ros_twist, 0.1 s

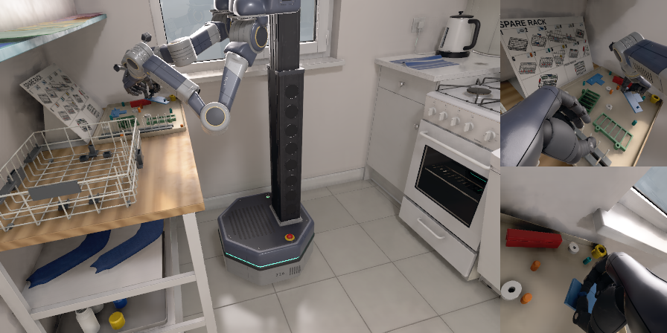R 471 -319 888, 1 0 -100, -46 -89 0, 0, tips 17 35 106, 19 53 107, 6 45 63, -10 42 56, -22 42 51. L 452 18 1033, -35 -61 -71, -86 51 0, 21, tips 15 -29 124, 21 -65 125, 4 -65 125, -12 -65 122, -27 -67 109. Base. Camera 340 1257 1328, -19 -85 -50, -97 25 -6

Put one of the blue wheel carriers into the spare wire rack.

right_twist: {linear: {x: -0.043, y: 0.022, z: 0.044}, angular: {x: 0.00, y: 0.00, z: 0.00}}
right_gripper: {position: 0.000}
right_thumb: {thumb_x: 0.000, thumb_y: 0.000, thumb_z: 0.000}
right_index: {index_x: 0.000, index_y: 0.000, index_z: 0.000}
right_middle: {middle_x: 0.000, middle_y: 0.000, middle_z: 0.000}
right_ring: {ring_x: 0.000, ring_y: 0.000, ring_z: 0.000}
right_little: {little_x: 0.000, little_y: 0.000, little_z: 0.000}
left_twist: {linear: {x: 0.000, y: 0.000, z: 0.000}, angular: {x: 0.00, y: 0.00, z: 0.00}}
left_gripper: {position: 0.021}
left_thumb: {thumb_x: 0.000, thumb_y: 0.000, thumb_z: 0.000}
left_index: {index_x: 0.000, index_y: 0.000, index_z: 0.000}
left_middle: {middle_x: 0.000, middle_y: 0.000, middle_z: 0.000}
left_ring: {ring_x: 0.000, ring_y: 0.000, ring_z: 0.000}
left_little: {little_x: 0.000, little_y: 0.000, little_z: 0.000}
cmd_vel: {linear: {x: 0.000, y: 0.000}, angular: {z: 0.00}}
